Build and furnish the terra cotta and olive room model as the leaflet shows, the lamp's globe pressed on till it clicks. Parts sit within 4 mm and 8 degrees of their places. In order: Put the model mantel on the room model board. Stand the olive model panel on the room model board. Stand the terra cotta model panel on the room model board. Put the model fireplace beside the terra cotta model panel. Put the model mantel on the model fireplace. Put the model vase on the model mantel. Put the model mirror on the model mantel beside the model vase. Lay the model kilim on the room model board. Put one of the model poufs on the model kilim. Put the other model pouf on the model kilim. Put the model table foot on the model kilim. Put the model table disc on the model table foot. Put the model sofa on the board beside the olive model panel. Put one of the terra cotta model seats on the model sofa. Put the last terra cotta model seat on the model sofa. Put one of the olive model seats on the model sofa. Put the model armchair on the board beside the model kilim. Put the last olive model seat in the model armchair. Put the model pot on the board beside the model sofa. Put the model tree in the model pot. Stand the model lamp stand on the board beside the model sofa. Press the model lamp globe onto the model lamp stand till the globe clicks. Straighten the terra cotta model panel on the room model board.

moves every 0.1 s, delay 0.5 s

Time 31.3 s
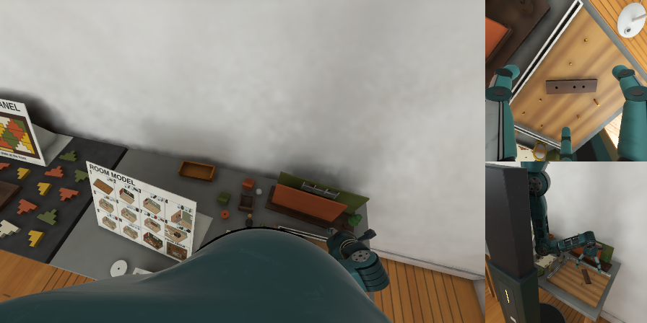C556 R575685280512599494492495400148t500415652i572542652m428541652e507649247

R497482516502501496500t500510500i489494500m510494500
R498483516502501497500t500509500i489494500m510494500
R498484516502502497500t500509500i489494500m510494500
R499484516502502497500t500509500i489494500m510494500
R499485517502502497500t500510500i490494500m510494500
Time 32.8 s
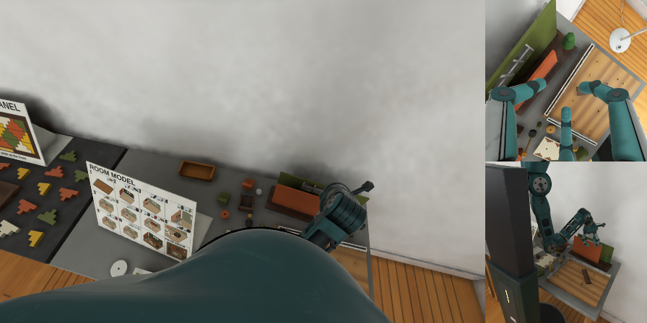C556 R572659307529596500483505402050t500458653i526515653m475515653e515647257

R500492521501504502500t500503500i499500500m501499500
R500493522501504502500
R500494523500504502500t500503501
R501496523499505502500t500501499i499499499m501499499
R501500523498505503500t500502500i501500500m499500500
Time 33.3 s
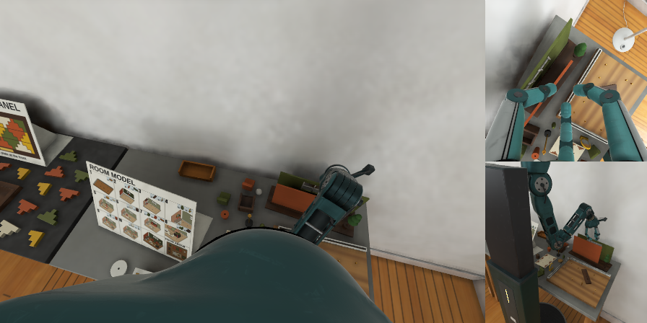C556 R573653319529596502478509403030t500473652i519511653m481511652e520645265

R501506521496504505500
R501513516495503505500
R501519509497502503500
R500522503
R500523500500500500500
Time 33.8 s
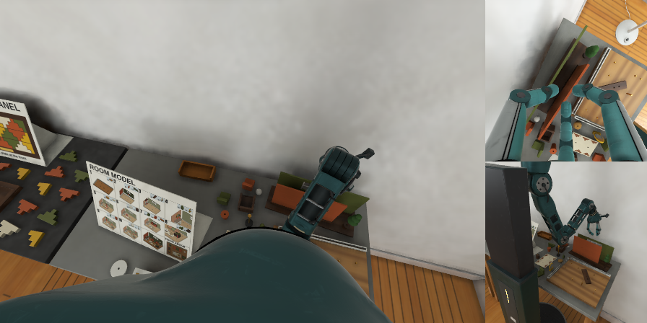C556 R573651331525597499469507405025t500477652i517510652m483510652e525640276

R500518499
hold
R500502500
hold
hold
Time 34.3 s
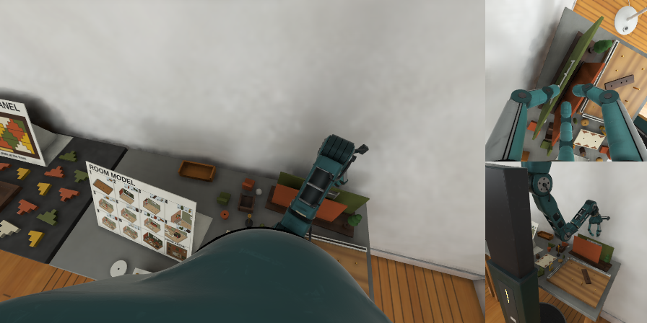C556 R573660337519598493465500406026t500479652i518511652m482510652e524639278

R499510499
R498520498
R498522499
R500517500
R500511500
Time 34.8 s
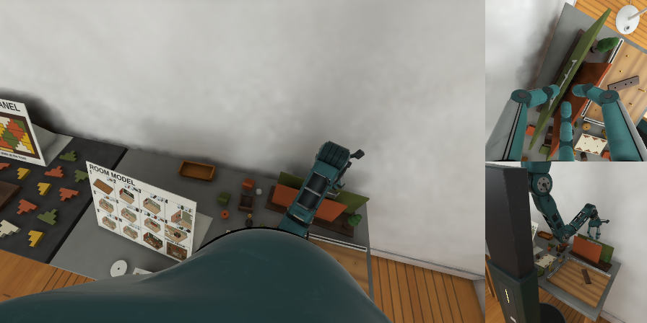C556 R573663336519598493465500406026t500479652i518511652m482510652e524640277

hold
hold
hold
Rt500505500i496498500m504498500
R500500500
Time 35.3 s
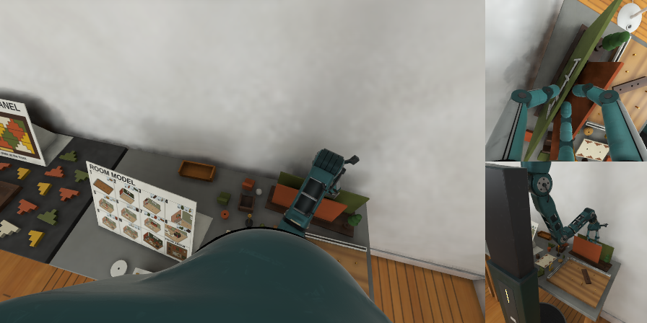C556 R573672336519598493465500406026t500479652i518511652m482510652e521642273

Rt500505500i496498500m504498500
Rt500505500i496498500m504497500
Rt500505500i496498500m504498500
R500500499t500505500i496498500m504497500
Rt500501500i496497500m505497500
R500499500t500499500i495497500m501500500
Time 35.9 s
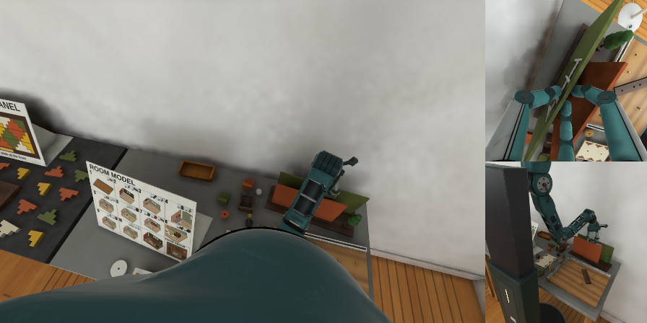C556 R573673336519598493465500406017t500483652i515509652m485509652e521642273

R501500500i495497499
Ri494497499
Rt500506498i496498498m506497498
R500498500t500511495i491495494m512493494
R499488500t500516492i486492490m517490490
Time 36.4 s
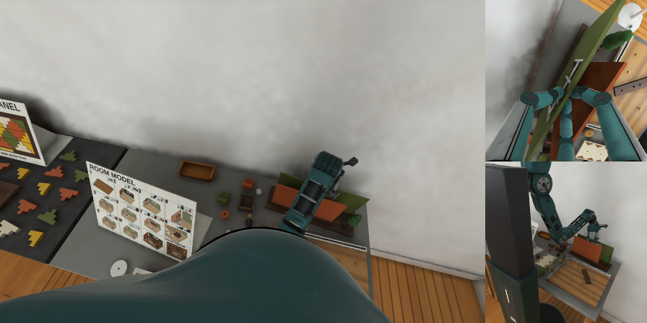C556 R573672336519598493465500406009t500486653i511506653m489506653e521642273

R499477500i486491490
R500467500t500516492i487492492m512492492
R504460499t500515492i488492492
R517455496i488492492
R530454492i489492492m511492492
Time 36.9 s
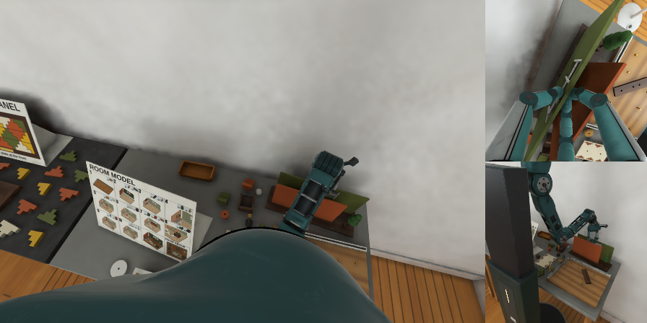C556 R573671336519598493465500406003t500486653i507504652m493504651e522642274

R540453489500499500500i489491492m511492492
R544454488i489491492m511492492
R545456486500498500500i489491492m511492492
R545457482i490491492m511492492
R541461474501497499500i490491492m510491492
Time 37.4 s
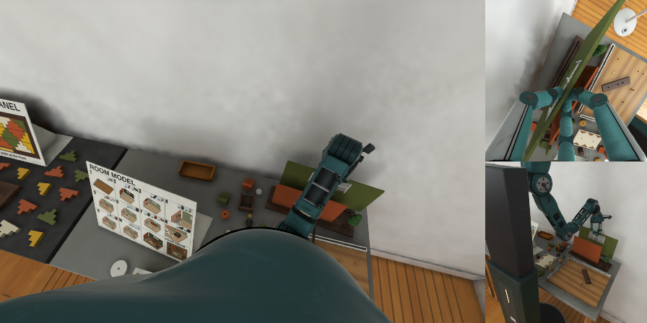C556 R580649334520598493465501406002t500486653i506504651m494504651e531636282

R532469466502497499500i490490493m510491493
R509488456503497498500i490490493m510491493
R484508451504498496500i491490493m510491493
R464524458504499496500i491490493m510491493
R453530471503499498500i491490493m510490493
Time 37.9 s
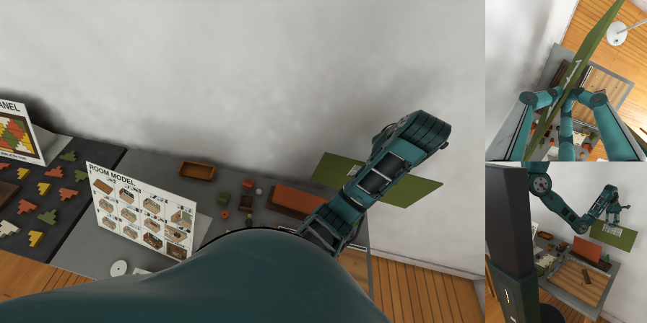C556 R603626324520598495469501405002t500486653i506504651m494504651e553620285

R451533481501498500500t500516492i491489493m510490493
R453534486498498502500i491489493m510490493
R459535488497498504500i491489493m509490493
R466536489496498504500i492489493m509490492
R478536493t500516491i492489493m509490492
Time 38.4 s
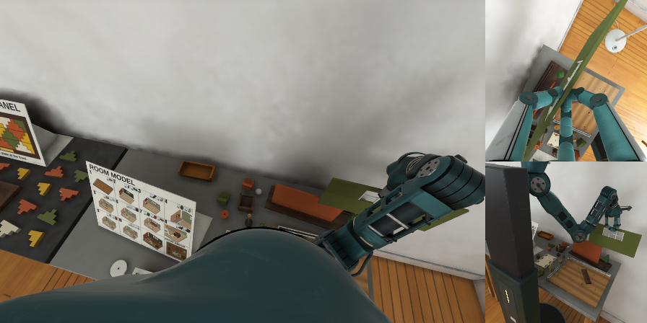C556 R594631303526597503473510404002t500486653i506504651m494504651e546634269

R489536497i492489493m509490493
R496533499500500501500i492489493m509490493
R498528500i492489493m508490493
R500516500i493489493m508490493
R500505500i493489493m508490493
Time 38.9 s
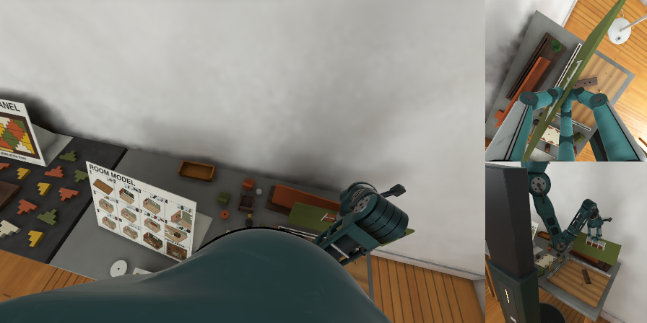C556 R575650297522598499476505403002t500486653i506504651m494504651e523646258

Ri493489494m508490494
Ri493489494m508490494
Ri494489494m508490494
R500503501502500500500i494489494m508489494
R501507502504500500500i494488494m507489494
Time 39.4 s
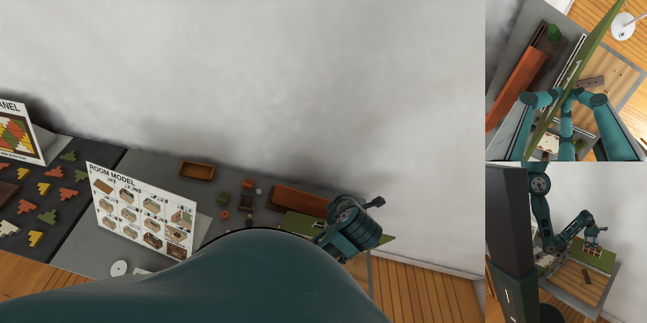C556 R574662297521598499476504403002t500487653i506504651m494504651e514648253

R501505501t500517491i494488495m507489494
Ri494489495m507489494
Ri494489495m507489494
Ri494489494m507489494
Ri494489494m507489494
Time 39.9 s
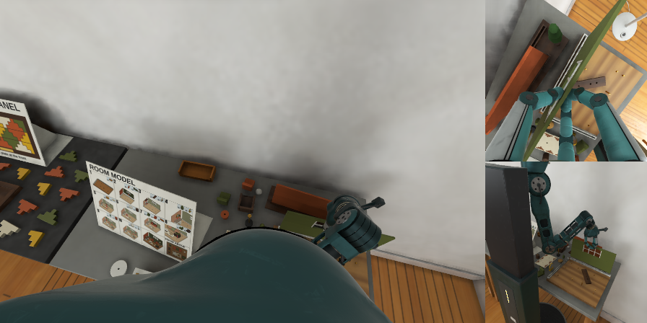C556 R574663297521598502476507403002t500487653i506504651m494504651e512648251

R500499500501500500500i494489494m507489494
R500498499502499501500i494489495m506489494
R501499499i494489495m506489494
R501502500i494489495m506488494
R501504500i494489494m506488494
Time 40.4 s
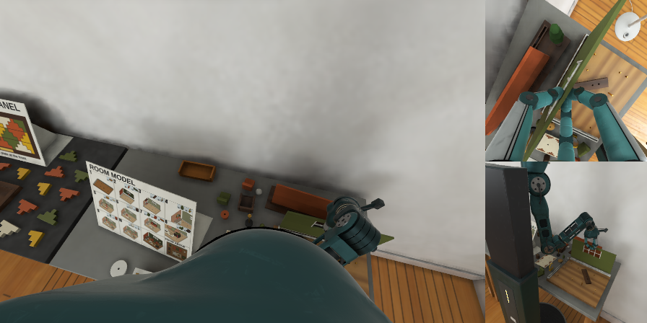C556 R574664297521598503476508403002t500487653i506504651m494504651e512648251

R500505499t500517490i494489494m506488494
R500504499i494489494m506488494
R500504500i494489494m506488494
R501504500i494489495m506488494
R501504499i494489495m506488494
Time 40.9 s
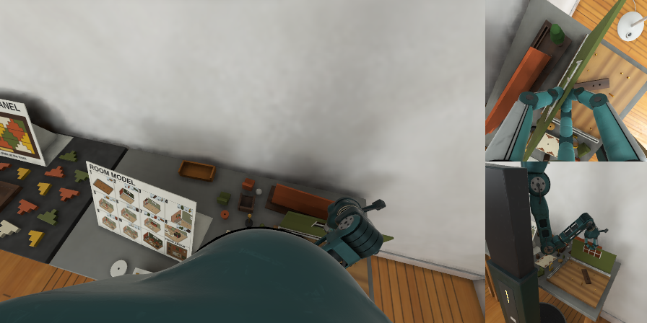C556 R574665297520598504477509403002t500487653i506504652m494504651e512648251

R502502499i494489495m506488494
R503501499i494489494m506488494
R504501500i494489494m506488494
Ri494489494m506488494
R500501500500500499500i494489494m506488494
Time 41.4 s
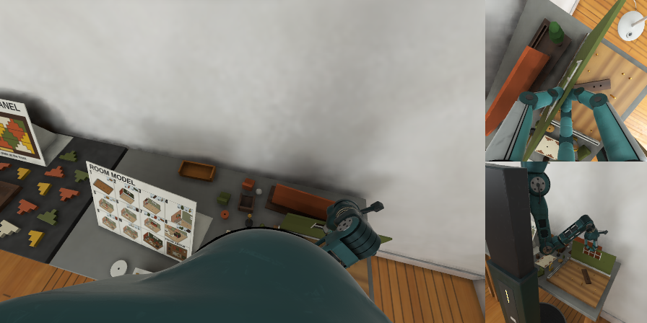C556 R575667297520598504477509403002t500487653i506504651m494504651e511649250

R498501500i494489494m505488494
R497502501500500499500i494489494m505488494
R496502501500500498500i494489494m505488494
R496503500499500498500i494489494m505488494
R497503500i494489494m505488494
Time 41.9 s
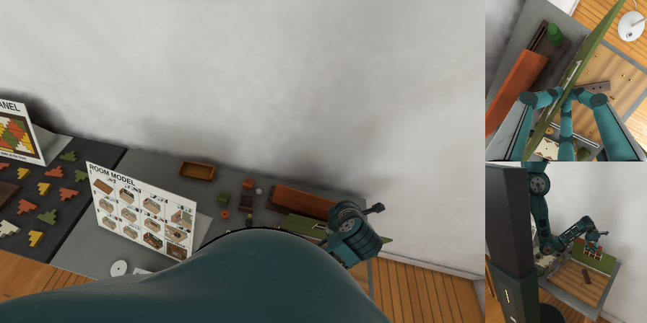C556 R576668297521598504477509403002t500487653i506504651m494504651e511649250

R498503501500500499500i494489494m505488494
R499503500i494489495m505488495
R500503500i494489495m505488495
R500503500i494489495m505488495
Ri494489494m506488494
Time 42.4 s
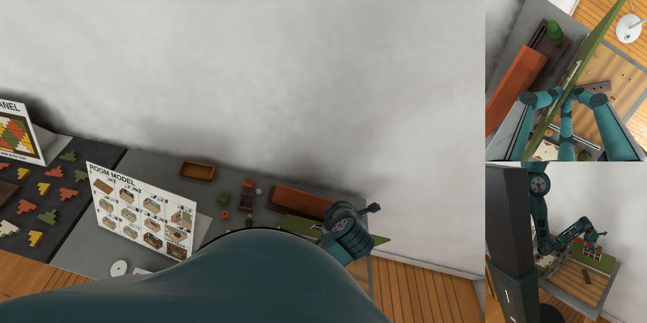C556 R574670297523597503477509403002t500487653i506504651m494504651e508649249

Ri494489495m505488495
Ri494489495m505488495
Ri494489495m505488495
Rt500513493i495493496m505493496
Rt500505498i498497499m501497499
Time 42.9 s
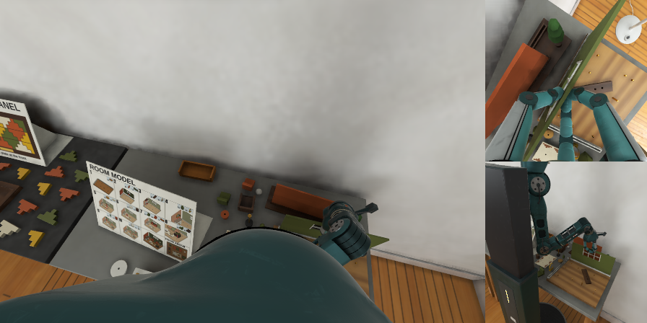C556 R574671297524597504477510403002t500487652i506504651m494504651e507649248

Rt500499500i501500500m499500500
R500501500t500499500i501501500m499501500
Rt500499500i502501500m498501500
Rt500499500i502501500m498501500
Rt500499499i502501500
Rt500499499
hold
Rm499501500
Rt500501500i503502500m497502500
Rt500499500i505503501m495503501
R500501499t500493500i510506501m490506501
Rt500487500i513508501m487508501
R500500500t500487500i513508500m487508500
R500497501t500491500m491505500
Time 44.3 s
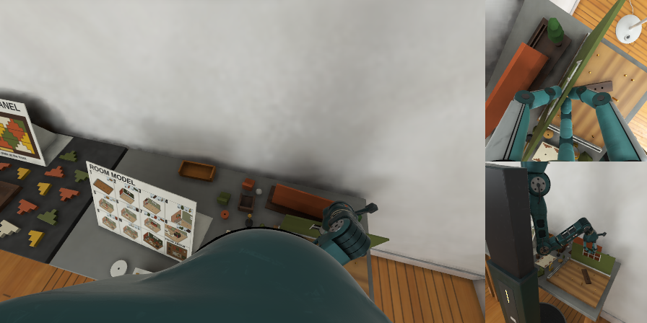C556 R574671297524597504477509403010t500483652i510506651m490506651e507649248

R500489501m495503500
R499480501
R498473502499501500500
R496470506498501499500
R488479521497503497500
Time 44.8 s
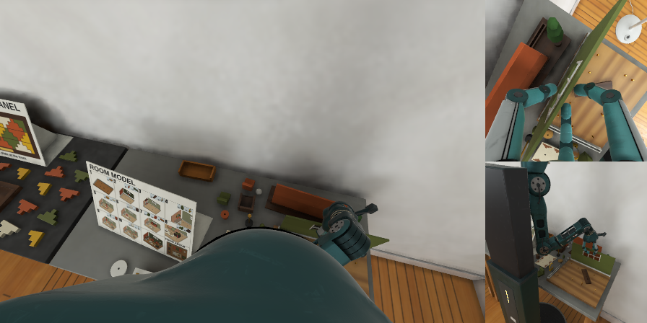C556 R574671297524597504477509403041t500470652i524514652m476514652e507649248

R481490536496504495500
R477492545494505493500
R477489546494505493500
R478486541495505494500
R482487534496504495500
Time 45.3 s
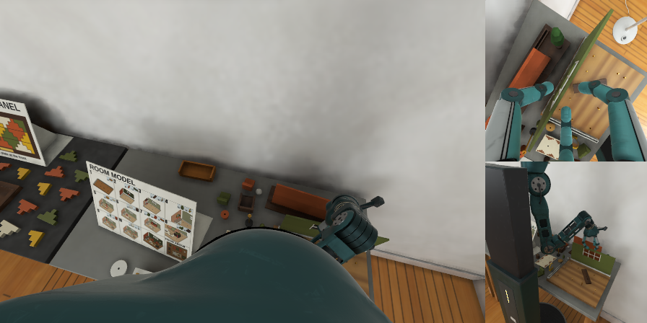C556 R573659299525597502476508403047t500468652i528516652m472516652e513648254

R489501522497503497500
R495518510498502498500
R499526503
R500525500
R501515499
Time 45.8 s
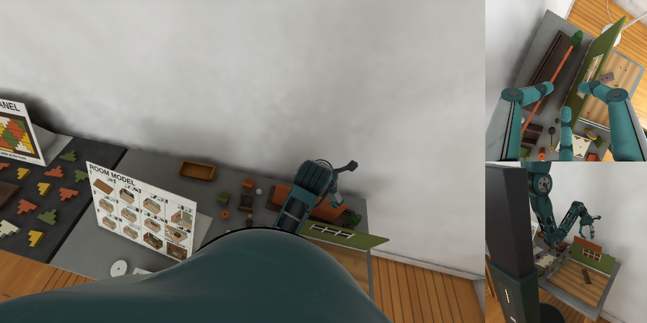C556 R561653322536593489467502406047t500468652i528516652m472516652e514645270

hold
hold
hold
R500508501499500500500t500503500i498499500m502499500
R500516502498500501500t500508500i493496500m507496500
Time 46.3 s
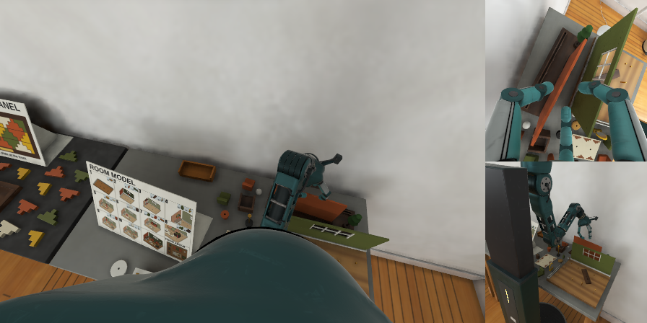C556 R559662326538591485465500406047t500468652i528516652m472516652e511646267

R500518501t500501500i499499500m501499500
R500518501t500505498i493496498m507496498
R500517500t500504500i497499500m503499500
R500514500500499500500t500504501i497498501
Rt500502501i498499501m502499501
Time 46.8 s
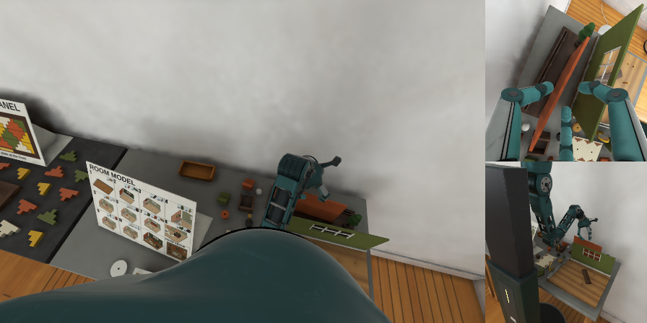C556 R560665326538591485465499406045t500469652i527515652m473516652e511646266

R500502500i499499500m501499500
Rt500507498i492495497m508495497
Rt500502500i498499500m501499500
Rt500503499i497498499m503498499
Rt500500501i501501502m499501502
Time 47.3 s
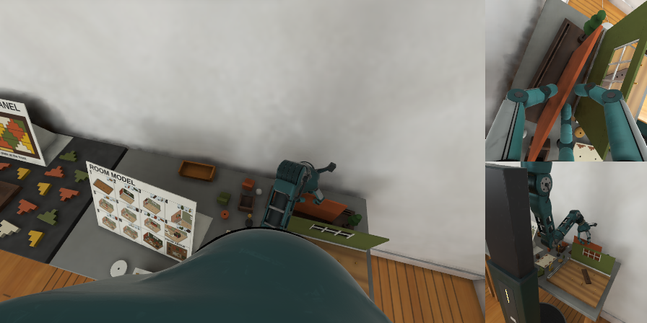C556 R560674327537591484466498406032t500476653i521512652m479512652e510647263

R500501500t500504501i497499501m502499501
Rm502499501
R500500500t500505500i495497500m504498500
Rt500506500i495497500m504498500
Rt500506500i495497500m504498500
Rt500505500i495497500m504498500
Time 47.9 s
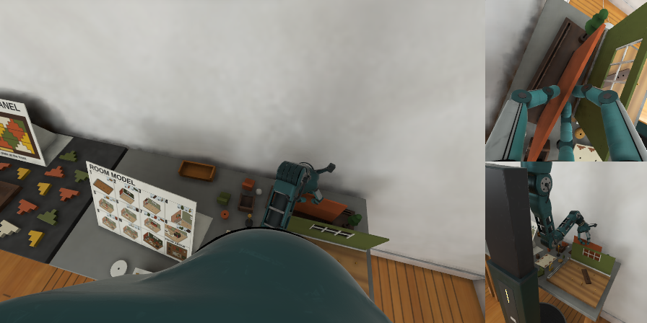C556 R560674327537591484466498406023t500480652i517510652m483510652e510647263

R500499499t500500499i494497499m504497500
R500500499i493496499m500500499
Ri493496499m499500500
Rt500509497i493496496m506496497
R500498500t500514494i488493491m513493493
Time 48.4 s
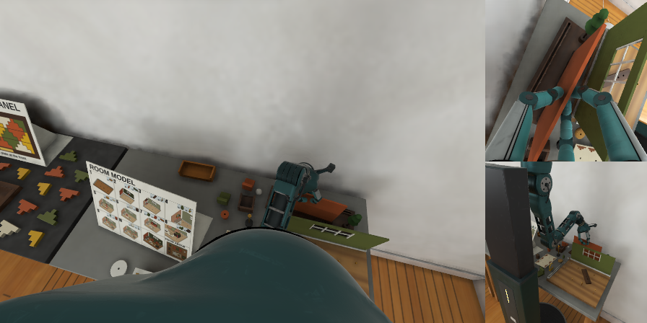C556 R560674327537591484466498406011t500487653i512507653m487507653e510647263

R500489500t500518492i484491487m517490490
R501480500500499500500m513492492
R501480500500493500500i486492490
R500485500500485500500i486492490m512493492
R499488499501479499500
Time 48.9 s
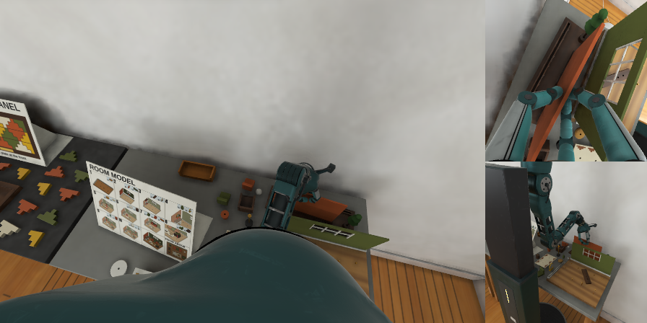C556 R560674326537591484466498406005t500486653i507504653m491505651e510647263

R499489498502475499500
R500493498501474500500
R500496499501475501500
R500494499501476501500
R500491499501479500500
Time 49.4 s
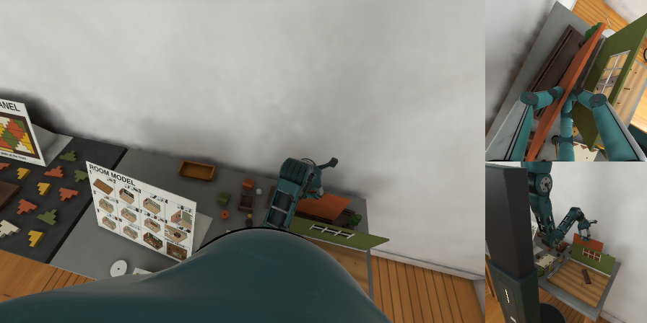C556 R560666326539591490481498402002t500486653i506503652m494504650e510647262

R501493500501488500500
R500497500
hold
hold
R500499500
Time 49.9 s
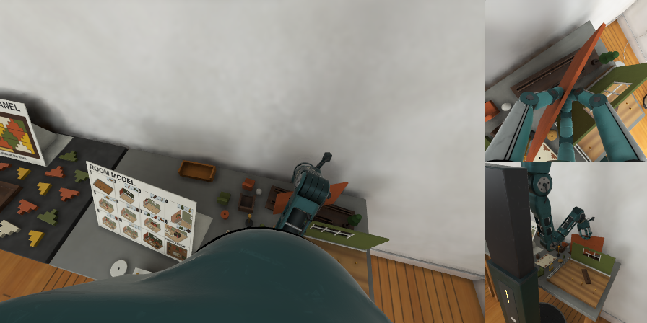C556 R560662326539591512527501404002t500486653i506503652m494504650e512648258

R500495500e500495501
R500487500e500487500
R500479500e501480501
R500475500e502478502
R500474500e502478503
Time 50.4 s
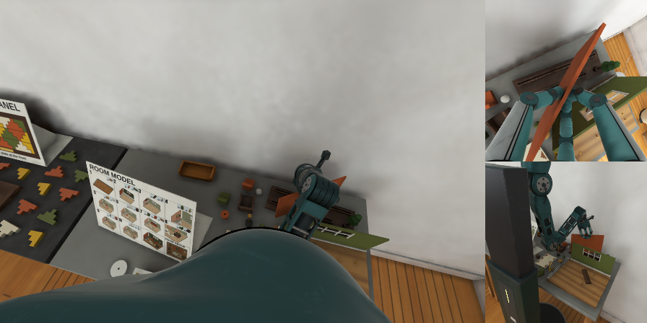C556 R560661326538591515534501406002t500486653i506503652m494504650e512647259

R500477500e501479502
R500479500e500480500
R500483499e499480498
R499489499e497484496
hold
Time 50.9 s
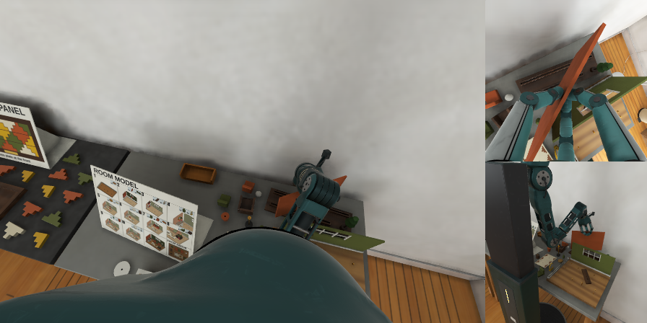C556 R560659327538591515533501406002t500486653i506503652m494504650e513646260

hold
hold
R501499501
hold
B499500504
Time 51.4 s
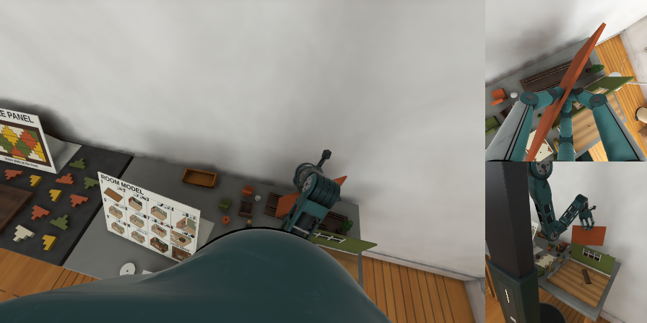C556 R560661326538591515533501406002t500486653i506503652m494504650e512647259

B496500514
B493500529
R498499499 B489500543
B486499556
R498498499500499500500 B483499565
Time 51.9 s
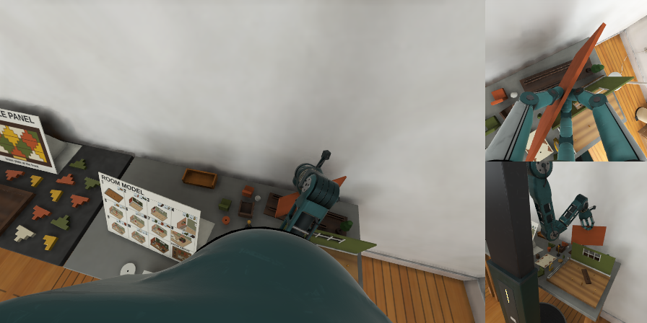C556 R560661327538591515533501406002t500486653i506503652m494504650e512647259

B482499569
B481499571
B482499570
R500500500 B483499565
B485499557
